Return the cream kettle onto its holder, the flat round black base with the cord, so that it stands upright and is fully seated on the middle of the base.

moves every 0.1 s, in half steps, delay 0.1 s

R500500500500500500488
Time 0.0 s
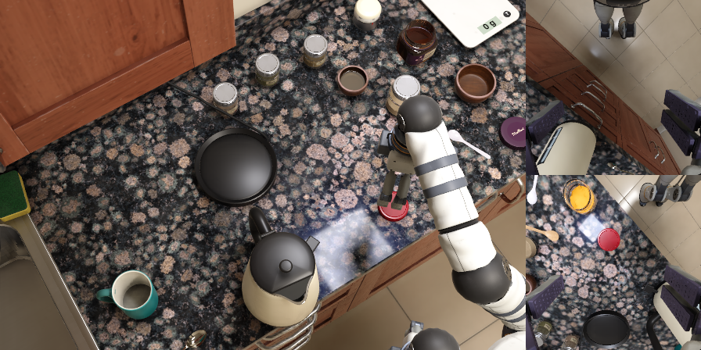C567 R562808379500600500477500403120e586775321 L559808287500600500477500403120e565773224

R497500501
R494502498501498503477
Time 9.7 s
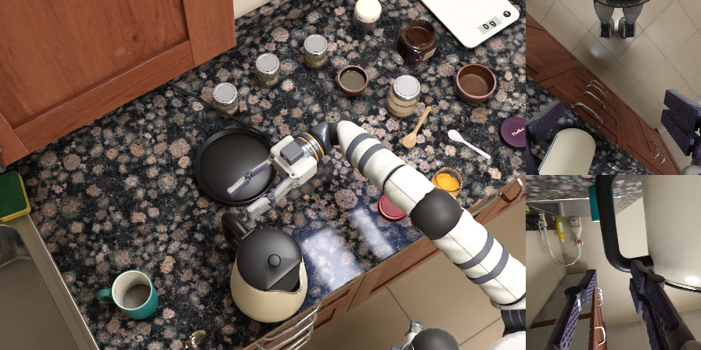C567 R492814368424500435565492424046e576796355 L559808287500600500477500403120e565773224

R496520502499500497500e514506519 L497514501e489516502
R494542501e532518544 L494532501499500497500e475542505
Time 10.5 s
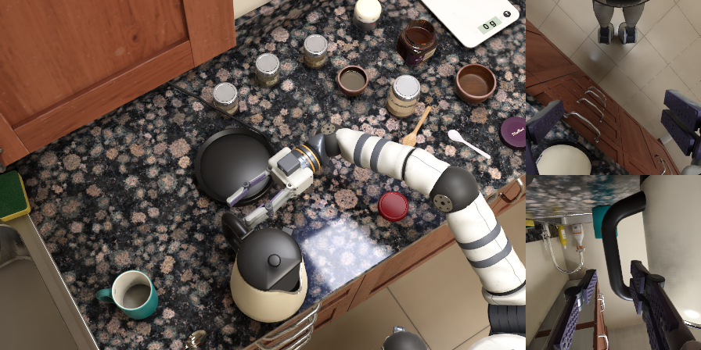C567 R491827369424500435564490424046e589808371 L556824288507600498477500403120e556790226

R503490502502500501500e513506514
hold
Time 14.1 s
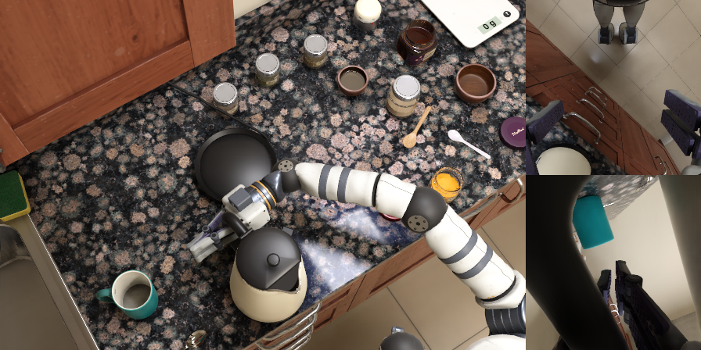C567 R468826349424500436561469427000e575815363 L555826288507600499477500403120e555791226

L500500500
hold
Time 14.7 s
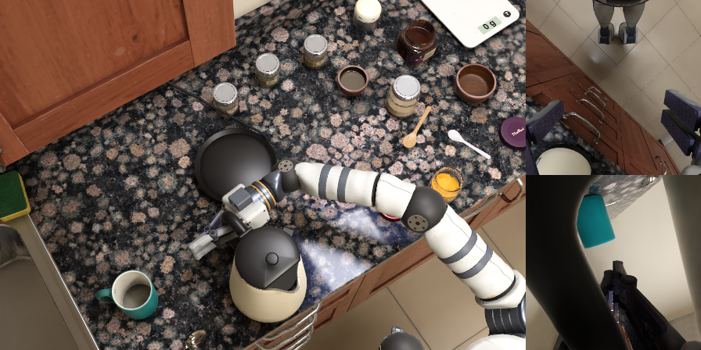C567 R468827349423500436561470427000e575815364 L555826288507600499477500403120e555791226

R502492501495498494500
R501488498
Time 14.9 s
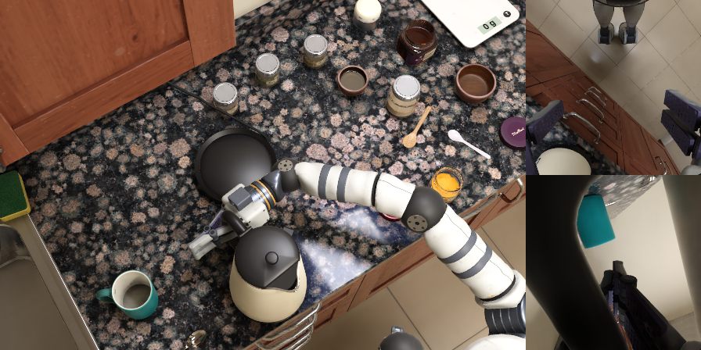C567 R468827349424499436561469427000e575815364 L555826288507600498477500403120e555791226

R502482497
R503480495495500489500
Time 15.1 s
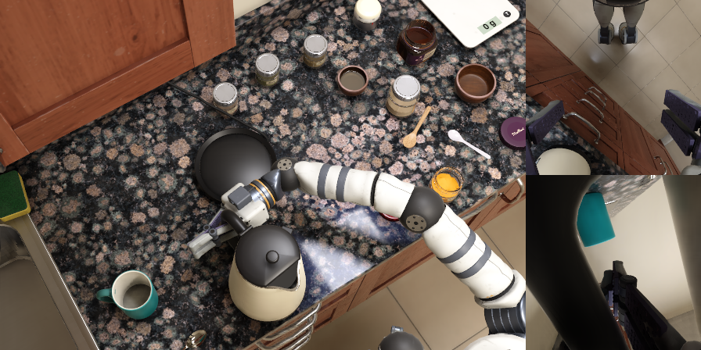C567 R468826349424498435563470428000e575816364 L555826288507600498477500403120e555791226

R504478498494500488500
R504474498493500485500
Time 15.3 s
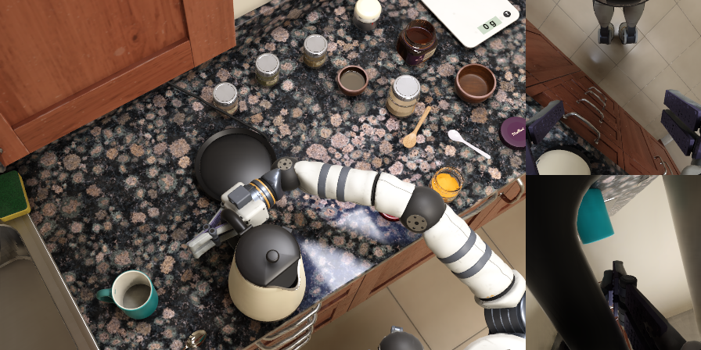C567 R468824349424498435562469428000e575816364 L555826288507600498477500403120e555791226

R501474498496500485500
R502476497
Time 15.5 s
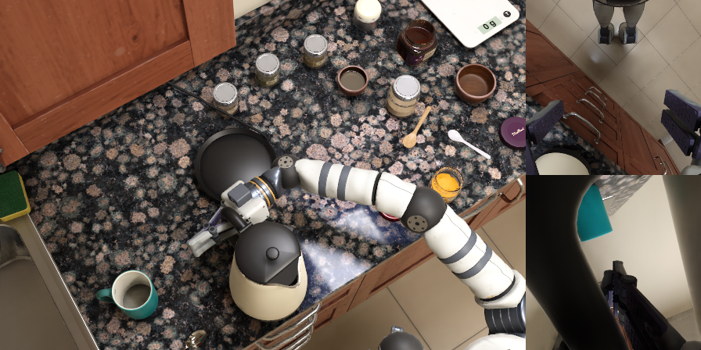C567 R468823349424498435562468428000e575815363 L555826288507600498477500403120e555791226

R502480497
R503480499495500489500
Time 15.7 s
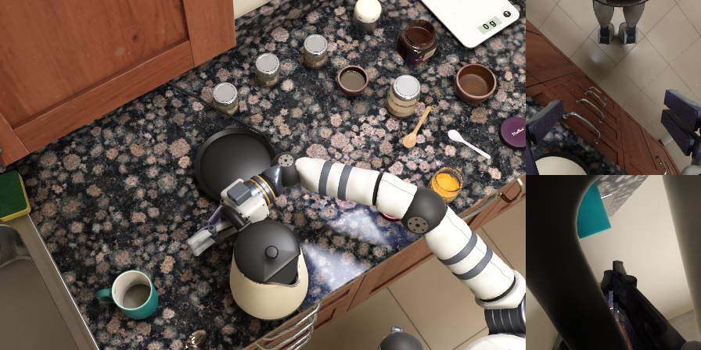C567 R468820349424499435562468428000e575814362 L555826288507600498477500403120e555791226

R504482498495500487500
R504484498
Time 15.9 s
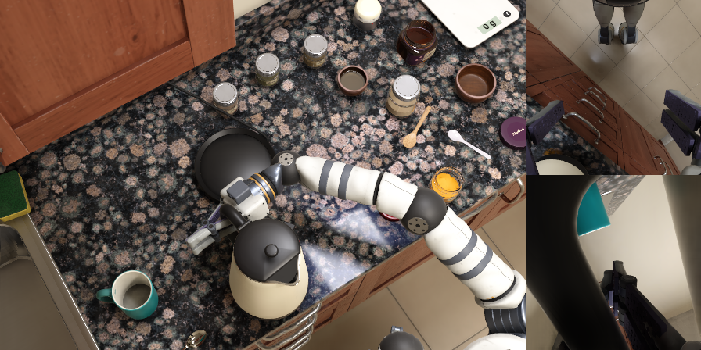C567 R468818349424500435562467429000e575814362 L555826288507600498477500403120e555791226

R502484497
R504486498496500488500
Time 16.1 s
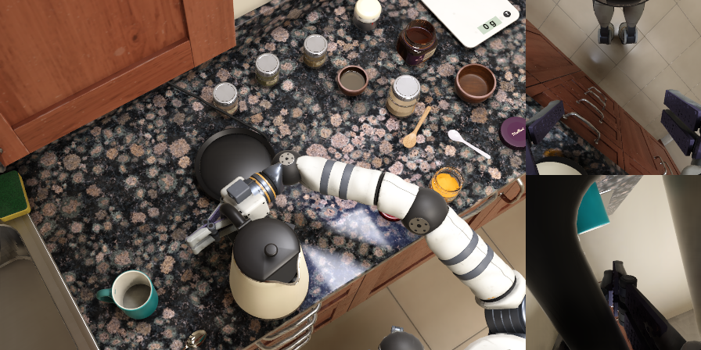C567 R468817349424499435561466428000e575813362 L555826288507600498477500403120e555791226

R502490497
R502492497494500488500
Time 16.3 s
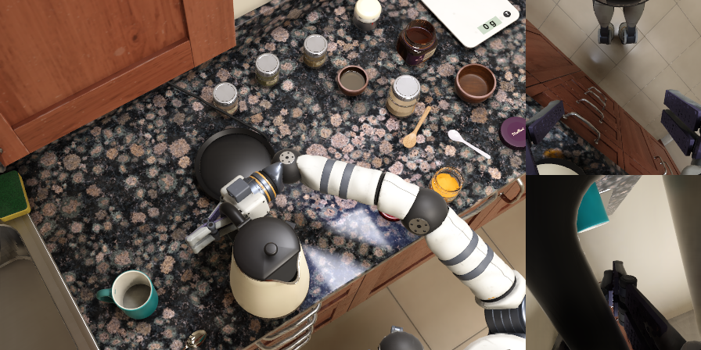C567 R468816349424500435561466428000e575813361 L555826288507600498477500403120e555791226

hold
hold
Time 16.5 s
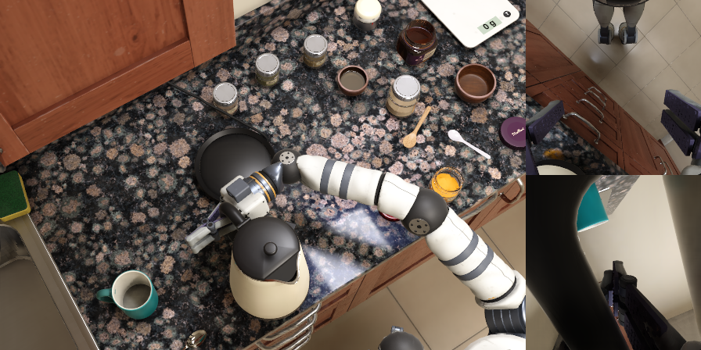C567 R468816349424500435561465429000e575813361 L555826288507600498477500403120e555791226

hold
hold
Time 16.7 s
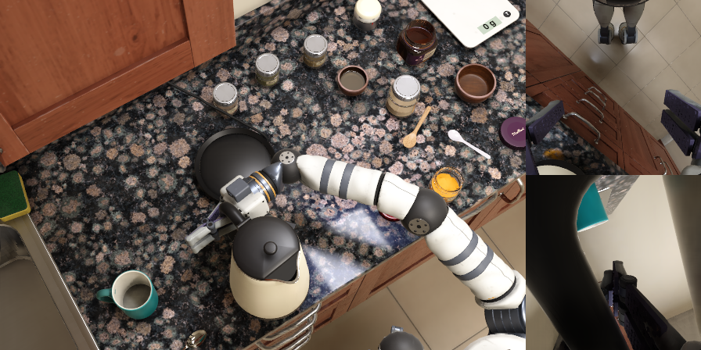C567 R468816349424499435561465429000e575813361 L555826288507600498477500403120e555791226

R505496496
hold
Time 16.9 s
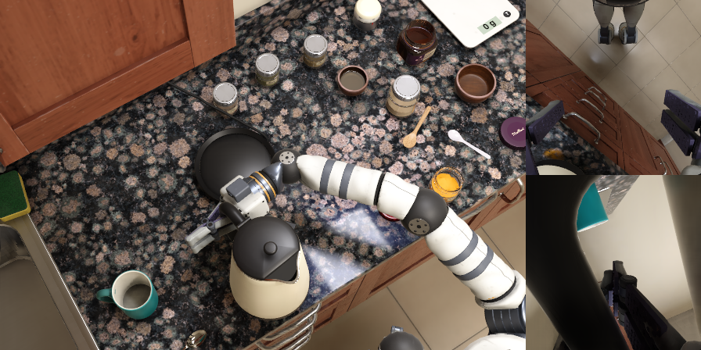C567 R468816349424499435561465429000e575813361 L555826288507600498477500403120e555791226

R505496496
R505496496496498488500
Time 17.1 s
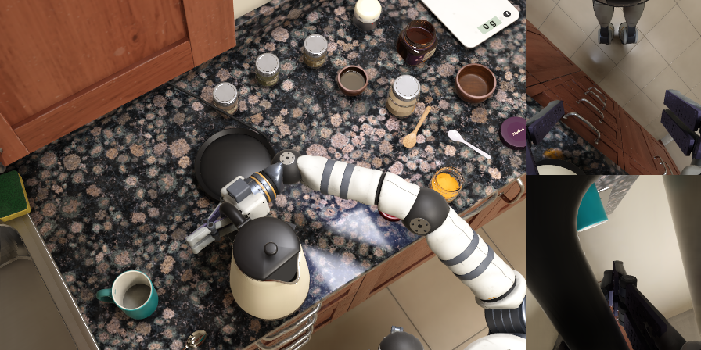C567 R468816349424499435561465429000e575812361 L555826288507600498477500403120e555791226

hold
hold
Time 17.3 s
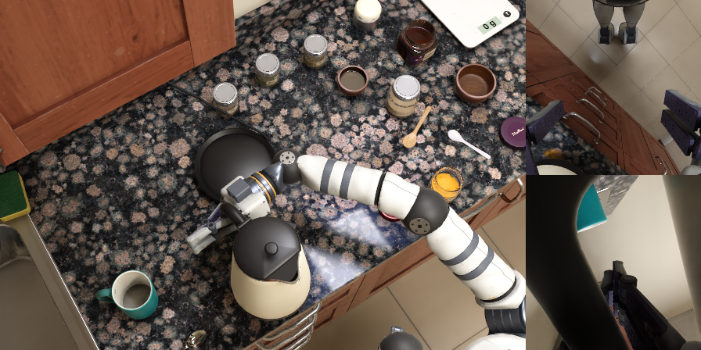C567 R469816349424500435561465429000e575812361 L555826288507600498477500403120e555791226

R503496499498502489500
R505496503
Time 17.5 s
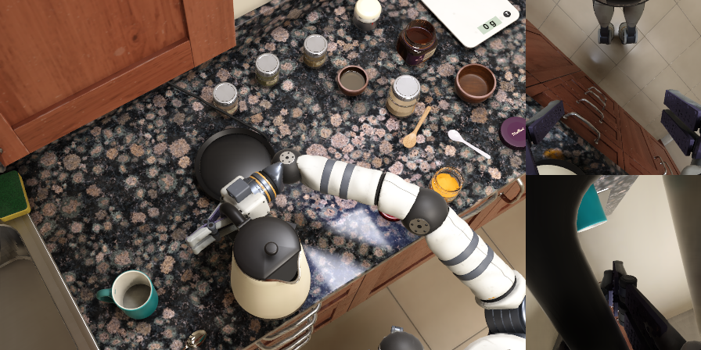C567 R468816349424500435561465429000e575812361 L555826288507600498477500403120e555791226

R506494509498504489500
R506496516497506491500e507492500
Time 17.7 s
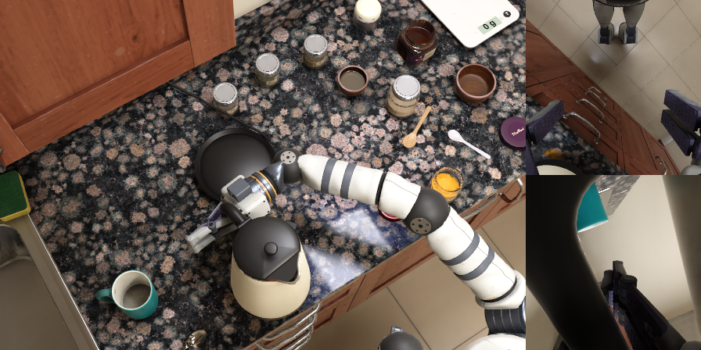C567 R468816349423500436560465428000e576812361 L555826288507600498477500403120e555791226

R505496521498508492500e509492501
R506496526500508490500e510490502
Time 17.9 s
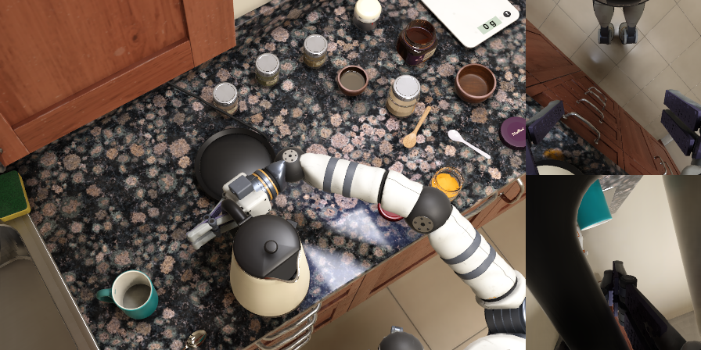C567 R469816352422500438558466426000e577811362 L555826288507600498477500403120e555792226

R506492531500510490500e512486504
R505492535498514489500e515484503
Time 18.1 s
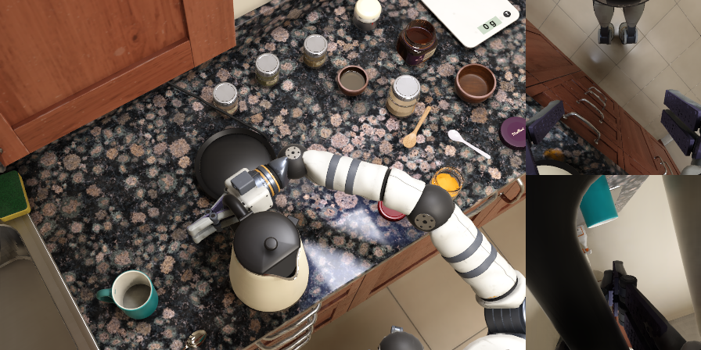C567 R469815354420500440557468424000e578811363 L555826288507600498477500403120e555792226

R505494542498516489500e517484504
R509492547498516492500e517486504
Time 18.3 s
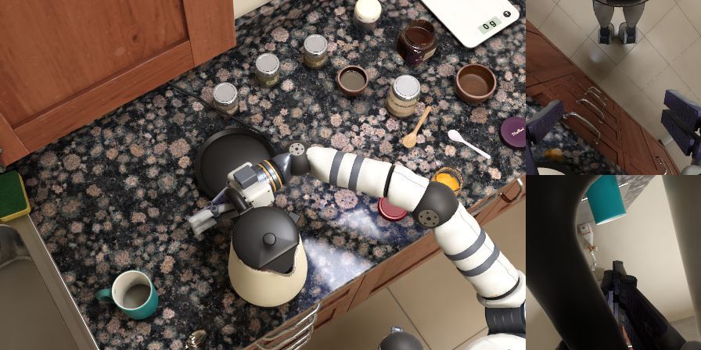C567 R469815359416501446551468420000e579810364 L555826288507600498477500403120e555791226

R510490553498518492500e518484505
R508494559497522491500e521486505
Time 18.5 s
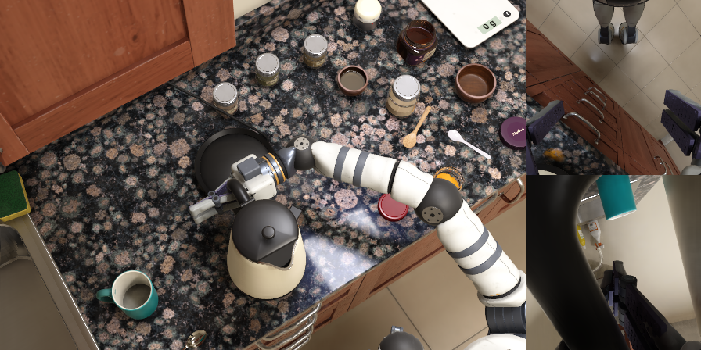C567 R470814364413501451547470417000e581809365 L555826288507600498477500403120e555791226

R510490563497524491500e521484505
R512496564497524491500e521486505
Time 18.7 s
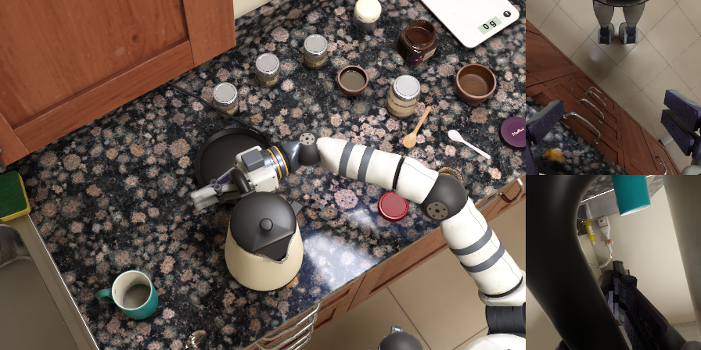C567 R470814369410501456542471414000e583809367 L555826288507600498477500403120e555791226

R512492564496524492500e518488505
R510494566494524491500e513488502
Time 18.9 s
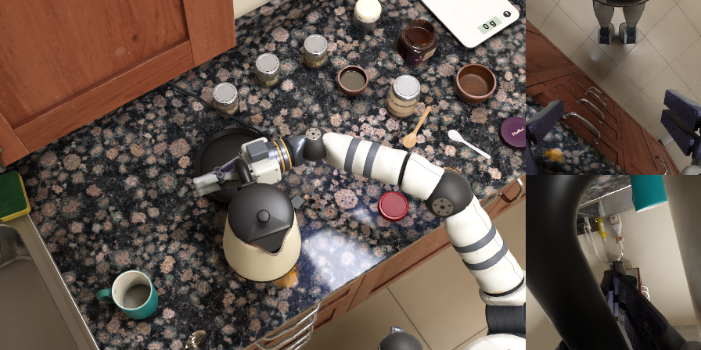C567 R471814378406501467532473409000e586808368 L555826288507600498477500403120e555792226

R512496564492524490500e513488502
R513496562494526491500e513488502
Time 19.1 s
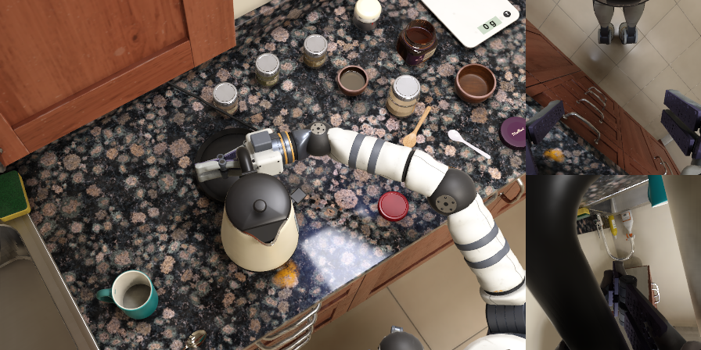C567 R472813386403501475524473407000e588808369 L555826288507600498477500403120e555792226

R514498561491526492500e514490500
R515498559491524492500e512490501
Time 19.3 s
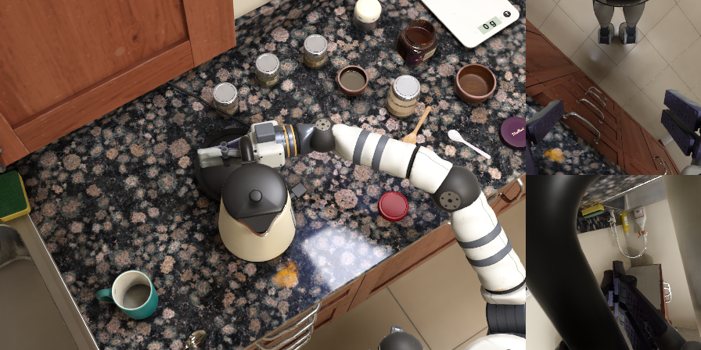C567 R473814393401502485514474405000e589808371 L555826288507600498477500403120e555791226

R516498557493524493500e512490501
R517500556493524493500e512490501
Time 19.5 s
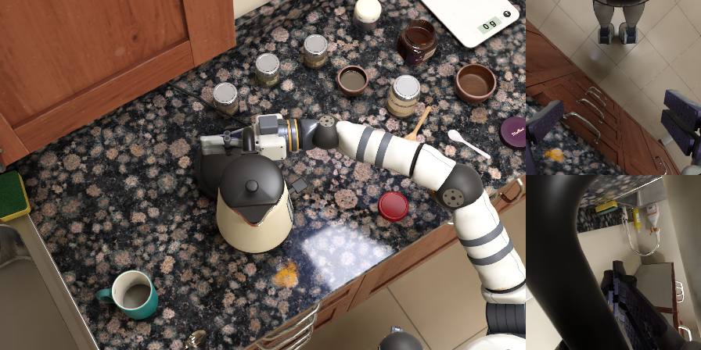C567 R474813400400502493506474404000e591808372 L555826288507600498477500403120e555792226

R517500553490524493500e514496505
R518494554489524495500e514498507
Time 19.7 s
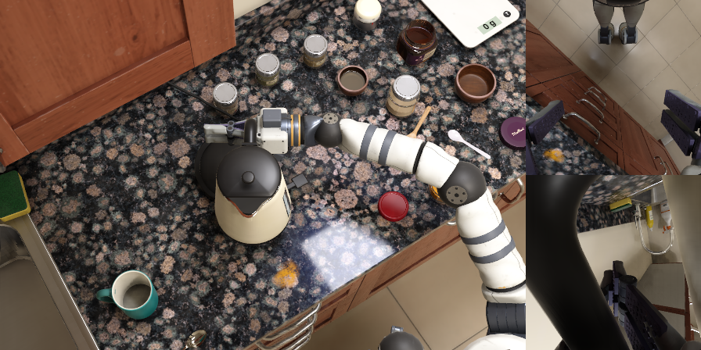C567 R475814404400502500499475403000e593808373 L555826288507600498477500403120e555792226

R520496553491524496500e511500508
R519496550492524497500e510500507
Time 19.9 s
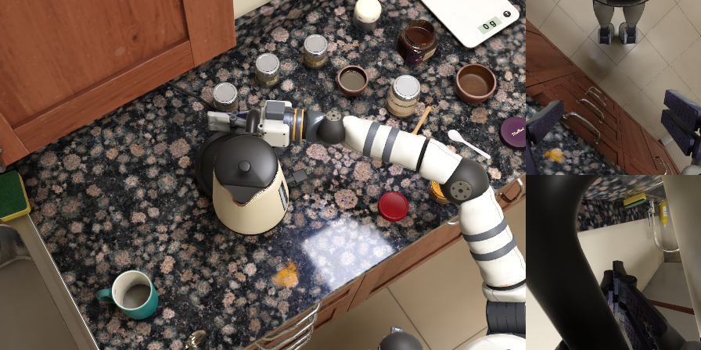C567 R477814413401503512488475404000e595809375 L555826288507600498477500403120e555792226

R517500549491524496500e509502508
R517504546490524498500e505500503
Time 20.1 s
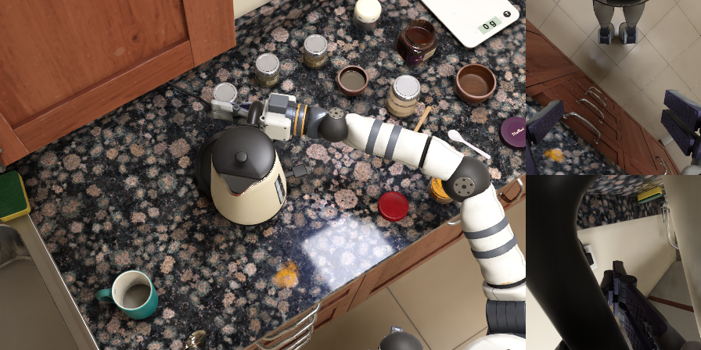C567 R479813419402502521479475405000e596811377 L555826288507600498477500403120e555792226

R516508543490522498500e493484485
R515512537491522496500e480462462
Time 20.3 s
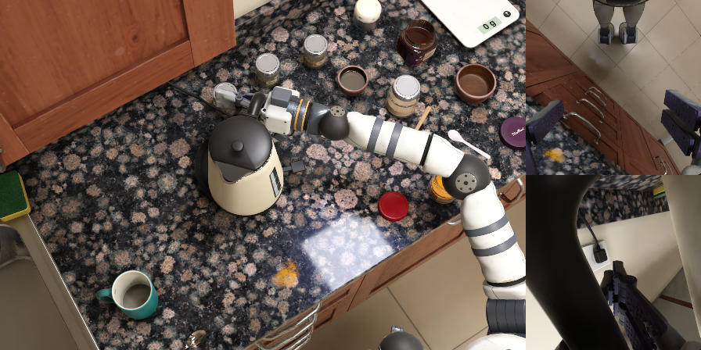C567 R480814425404502529471475408000e597813379 L555826288507600498477500403120e555791226

R517506531492522497500e478456458
R521504526492522497500e482462463
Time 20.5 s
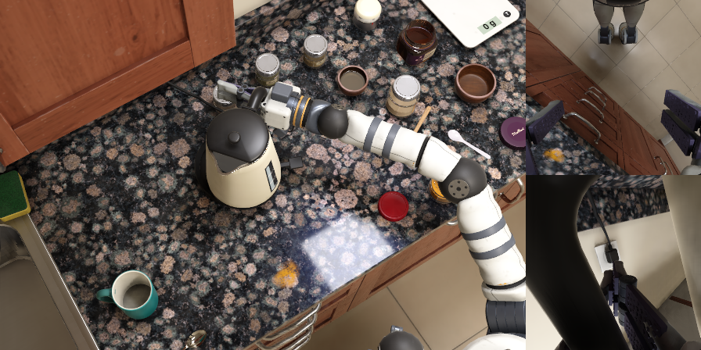C567 R481815430407502536465475410000e594811376 L555826289507600498477500403120e555792226

R518508523491520496500e483476471
R515502520490516498500e484484477
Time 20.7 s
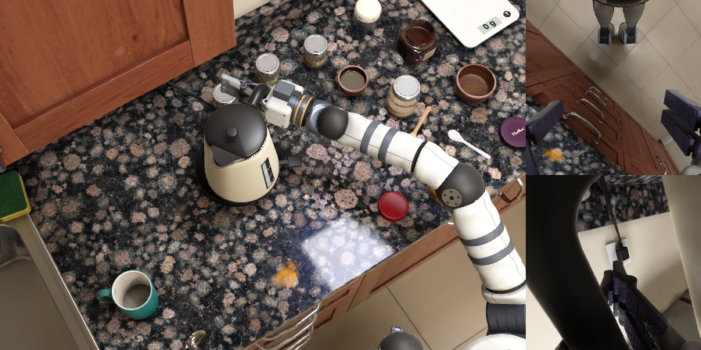C567 R483816434410502543458476412000e592808372 L555826288507600498477500403120e555792226

R513500516491514499500e484490481
R513498514491512499500e487492484
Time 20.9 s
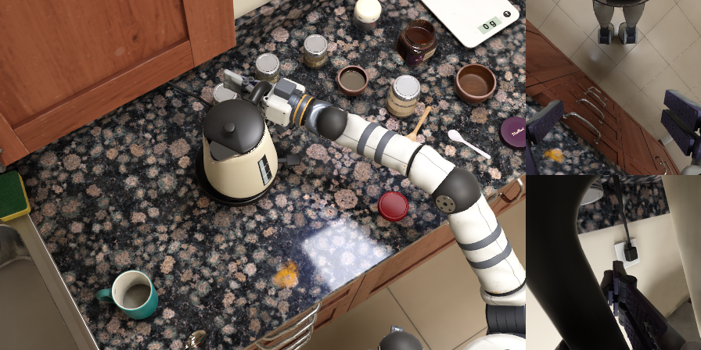C567 R484817436411503546454476414000e589806369 L555826288507600498477500403120e555792226

R510502510491510499500e489494488
R507498505490508500500e491494492
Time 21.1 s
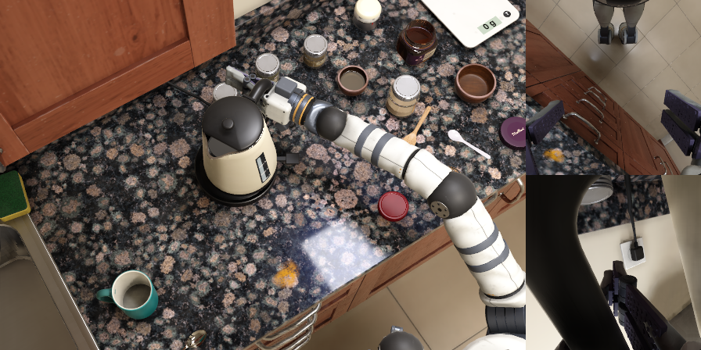C567 R485817438414503551450477417000e587806367 L555826288507600498477500403120e555792226

R506498502e495494494
Re498496499
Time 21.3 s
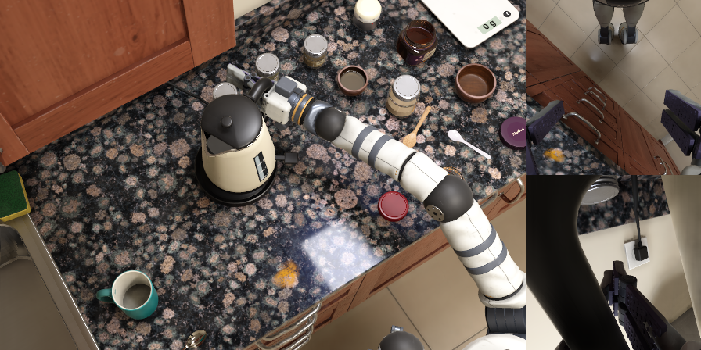C567 R485818439415502553448477418000e585806365 L555826288507600498477500403120e555792226

R505498496488502499500e505496503
Re505496506
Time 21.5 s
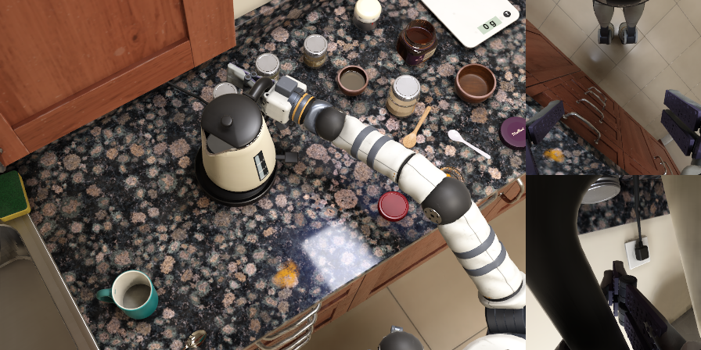C567 R486818440415503553448477418000e584806364 L555826288507600498477500403120e555792226

Re509496508
Re510496510
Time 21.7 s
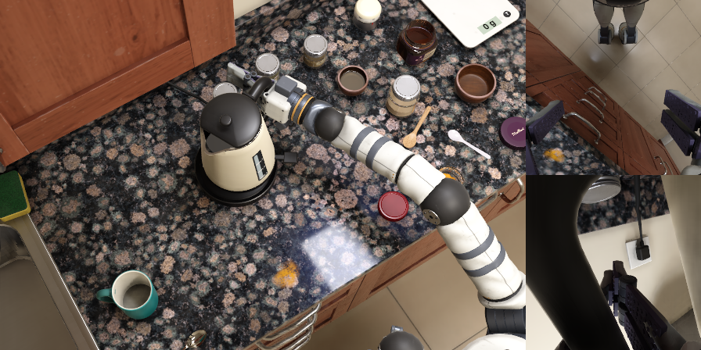C567 R485818440416502554447476418000e584806364 L555826288507600498477500403120e555792226

Re510496510
Re510494510
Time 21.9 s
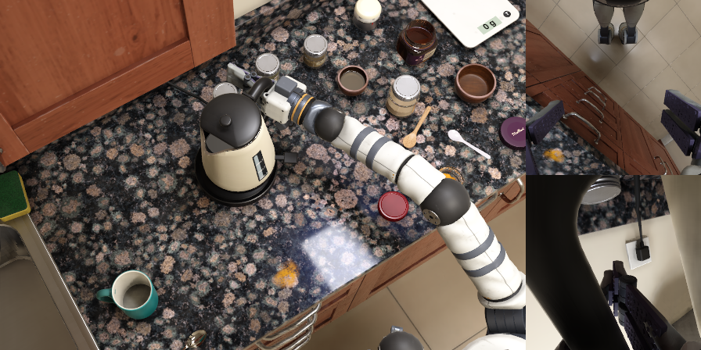C567 R485818440416503554447477418000e584806364 L555826288507600498477500403120e555792226

Re510496510
hold
